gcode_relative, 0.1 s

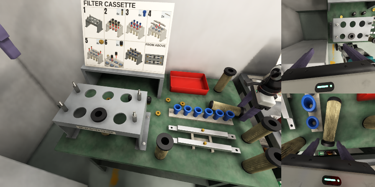R 530 -496 33, 0 0 -100, 95 -32 0, 77. L 400 389 428, 0 0 -100, 0 -100 0, 128. Base. Head 3 49. Camera 148 4 592, 65 4 -76, 5 -100 0

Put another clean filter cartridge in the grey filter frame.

T1 G91 G1 X-0.9 Y0.0 Z-0.1 A0.0 B0.0 C0.0 S73.6
